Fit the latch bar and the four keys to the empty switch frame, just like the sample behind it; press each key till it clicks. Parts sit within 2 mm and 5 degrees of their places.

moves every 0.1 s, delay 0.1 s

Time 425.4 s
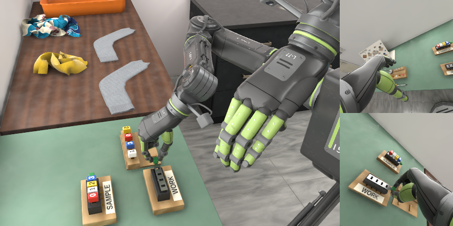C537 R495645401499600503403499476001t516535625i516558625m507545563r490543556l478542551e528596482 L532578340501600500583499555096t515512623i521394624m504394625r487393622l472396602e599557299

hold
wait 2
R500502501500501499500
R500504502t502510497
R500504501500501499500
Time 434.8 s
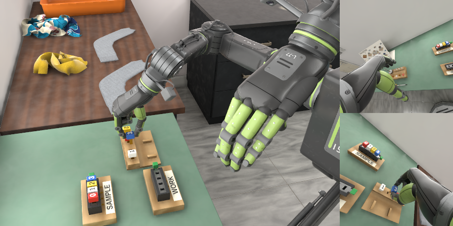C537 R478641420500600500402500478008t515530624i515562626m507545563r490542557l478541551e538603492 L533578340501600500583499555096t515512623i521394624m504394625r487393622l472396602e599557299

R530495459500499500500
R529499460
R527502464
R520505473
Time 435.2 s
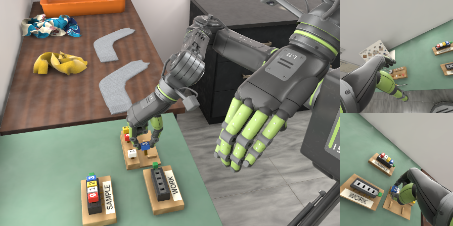C537 R488638406499600500403500477008t515530624i515562626m507545563r490542556l478542551e529596484 L533578340501600500583499555096t515512623i521394624m504394625r487393622l472396602e599557299

R514508483
R508507491
R503504497
hold
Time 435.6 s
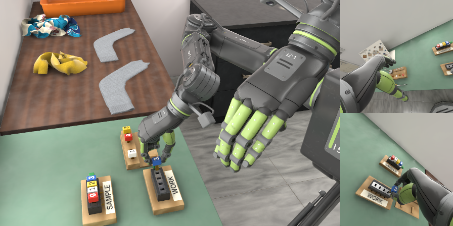C537 R495641396500600500403500478008t515530624i515562626m507545563r490542556l478542551e524593477 L532578340501600500583499555096t515512623i521394624m504394625r487393622l472396602e599557299

hold
hold
R503501500498500502500
R504502501497500504500
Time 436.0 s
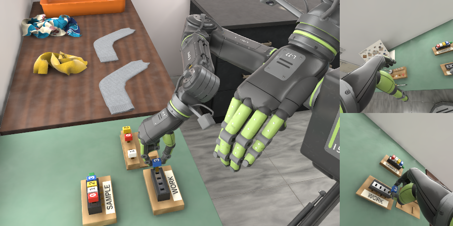C537 R496642395500600500403500477008t515530624i515562626m507545563r490542556l478542551e524593477 L532578340501600500583499555096t515512623i521394624m504394625r487393622l472396602e599557299

R503503501498501503500
R502504500
R501504499t502515496r500501500
R501504499
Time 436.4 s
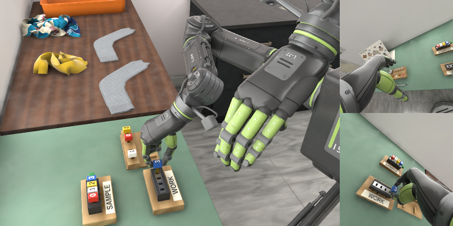C537 R496644396496600497402496478008t515530624i515562626m507545563r490542556l478542551e525595479 L533578340501600500583499555096t515512623i521394624m504394625r487393622l472396602e599557299

hold
hold
hold
R501502500
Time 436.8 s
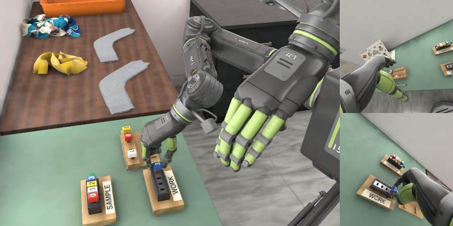C537 R496645395496600497402496478008t515530624i515562626m507545563r490543556l478542551e525595479 L532578340501600500583499555096t515512623i521394624m504394625r487393622l472396602e599557299

R501505500
R502507500
R502506499
R502505499
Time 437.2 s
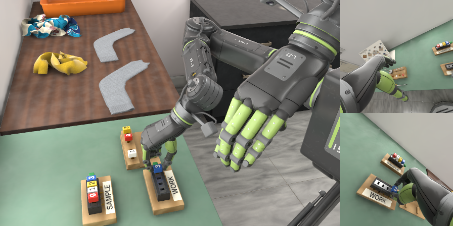C537 R496647395496600497402496478008t515530624i515562626m507545563r490543556l478542551e525596479 L532578340501600500583499555096t515512623i521394624m504394625r487393622l472396602e599557299

R501506500
R501506500500499500500
hold
hold
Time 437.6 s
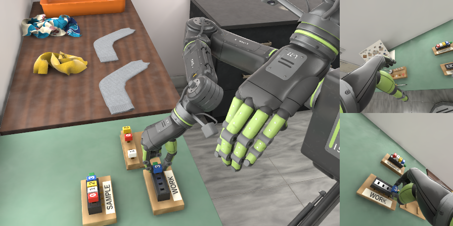C537 R496648395495600497403495478008t515530624i515562626m507545563r490543556l478542551e525596479 L533578340501600500583499555096t515512623i521394624m504394625r487393622l472396602e599557299

R502501499t502512497i502488496
R502499499t501504499i501496499
R501498499t500499500i500501500
R501495499t500497500i500503500
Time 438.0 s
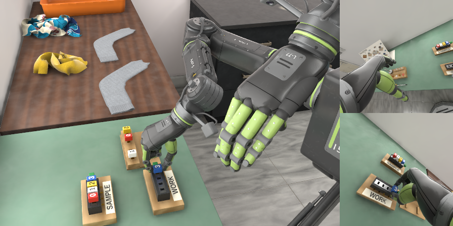C537 R496647396496600497403495478009t515530624i515563626m507545563r490543556l478542551e525596479 L532578340501600500583499555096t515512623i521394624m504394625r487393622l472396602e599557299

R501489500t500495500i500505500
R499484503500497500500t500489499i499512499m500498503r500498503l500499504
R495484511501485500500t500492500i499509500m500497505r500497504l500499503
R491487519502471500500t500496500i500505500m499499509r500499505l501498506
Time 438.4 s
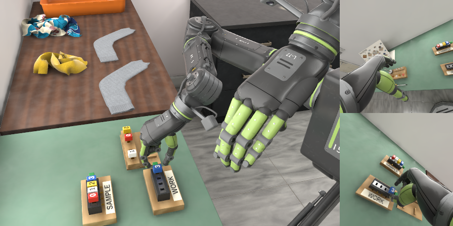C537 R496643396496600497404496473021t515522624i515571625m507544565r490542558l478541552e526596480 L532578340501600500583499555096t515512623i521394624m504394625r487393622l472396602e599557299

R489492523501464501500m499500506r500499503l500500503
R489496522501462501500m499501505l500501503
R490499519501462501500m500500502r500500502l500500502
R491499517501462501500m500501502r500500502
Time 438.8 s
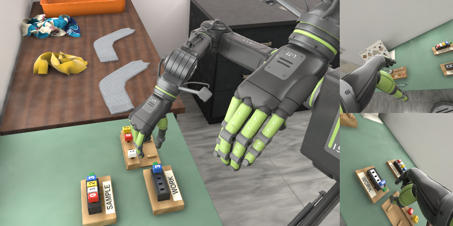C537 R490641406497600498430496428023t515520624i515574626m506543572r490540562l478541557e537603492 L533578341501600500583499555096t515512623i521394624m504394625r487393622l472396602e599557299

R492499517502461501500r500500502
R492499517502460501500r500500502l501500501
R492499516501459501500r500500502
R491499516501458501500r500500502l500500501
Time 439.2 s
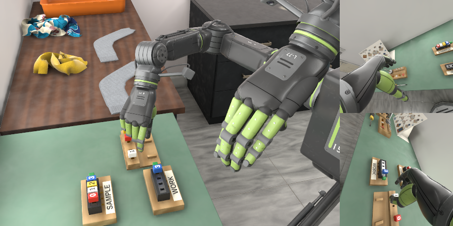C537 R486641414498600498480498402024t515520624i515574626m506544574r490540564l479540558e539604493 L533578340501600500583499555096t515512623i521394624m504394625r487393622l472396602e599557299

R491499516502457500500l500499501e480486480
R492498516502457500500e478483476
R492497516501458501500
R492499517501458501500
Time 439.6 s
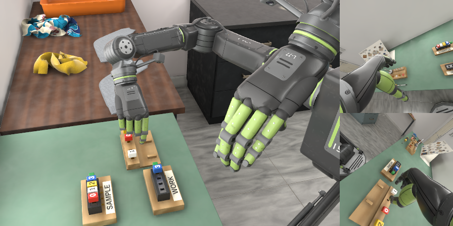C537 R481641421498600498542499409024t515520624i515574626m506544574r490540566l478539560e530599485 L532578340501600500583499555096t515512623i521394624m504394625r487393622l472396602e599557299

R492499517502457500500
R491499517502457500500
R492499516502462500500e482492469
R494500514502469500500e487491475
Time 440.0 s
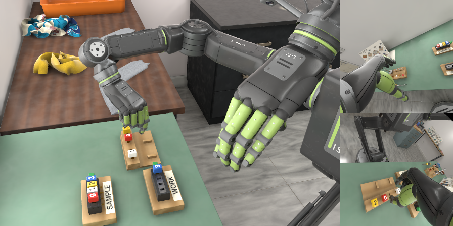C537 R477640427499600498587500451024t515520624i515574626m506544574r490540566l478539560e521595472 L532578340501600500583499555096t515512623i521394624m504394625r487393622l472396602e599557299

R495500513502473500500e492485478
R494500513502474501500e494477477
R492501516501471501500e495472474
R491503519501469500500e496480476
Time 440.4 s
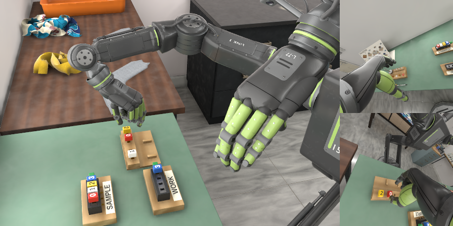C537 R474641433499600499599500490024t515520624i515574626m506544574r490540566l478539560e517588463 L532578340501600500583499555096t515512623i521394624m504394625r487393622l472396602e599558299

R493509516501475500500e496495486
R497515509501484500500e497507496
R499513504501492500500e498510500
R501507502
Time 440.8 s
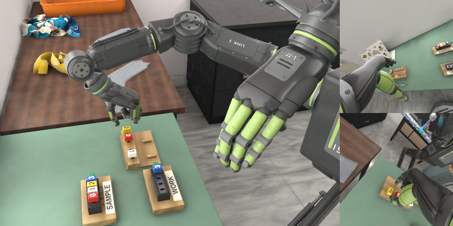C537 R471646438500600499598500522024t515520624i515574626m506544574r490540566l478539560e515585456 L532578340501600500583499555096t515512623i521394624m504394625r487393622l472396602e599557299

hold
R502499499
hold
R501499499
R501500499t501505500i500494500
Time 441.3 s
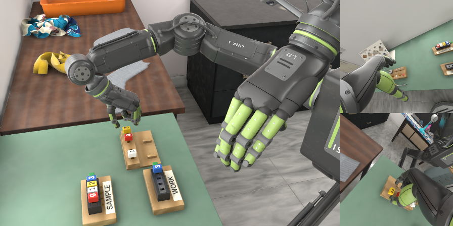C537 R471647439500600500597500522024t515520624i515574626m506544574r490540566l478539560e515586457 L533578340501600500583499555096t515512623i521394624m504394625r487393622l472396602e599557299

R501504499
R501507499499499501500t500505500i500494500
R501509500t500504500i500494500e499509504
R502509500t500504500i500494500e498510503
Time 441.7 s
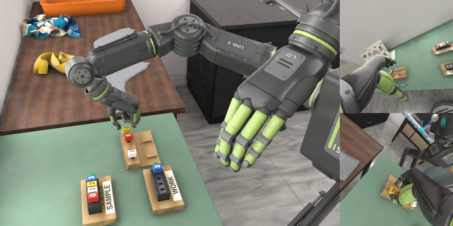C537 R471649438500600500597500523016t515525624i515569626m506544574r490540566l478539560e515587457 L532578340501600500583499555096t515512623i521394624m504394625r487393622l472396602e599557299

R502506500t500504500i500493500e499508502
Rt500504500i501493500e499505501
R501499500t499500500i500497499
Rt500505499i501493498
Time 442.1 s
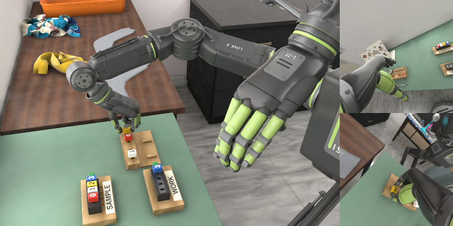C537 R471652438500600499597501523010t515528625i515562626m506544574r490540566l478539560e515590458 L532578340501600500583499555096t515512623i521394624m504394625r487393622l472396602e599557299

Rt501511497i502488496m500500497r500500497l501500497
Rt502516495i502486495
Rm500500497r500500497
Ri502485495m500500497r500500497l501500497
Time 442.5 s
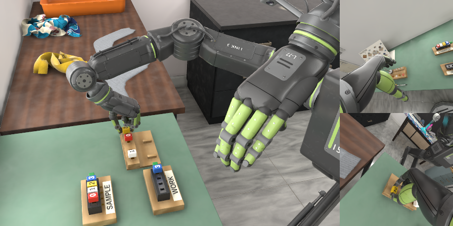C537 R471652438500600499597501523008t515529624i516561626m506544572r490540564l479539557e514590458 L532578340501600500583499555096t515512623i521394624m504394625r487393622l472396602e599557299

Rm500500497
Rm500500497r500500497
Rt501514496m500500497r500500497l500500498
hold
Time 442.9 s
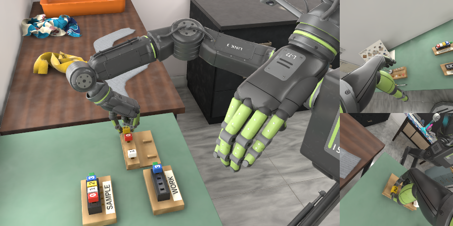C537 R471652438500600499597501523008t515530624i516561626m506544568r490540560l479539555e514590458 L532578340501600500583499555096t515512623i521394624m504394625r487393622l472396602e599557299

R502498500m500500497r500501498l500501498
R501493500
R501487500500501500500m500500497r499501498l500501499
R501477499500506500500e502485495
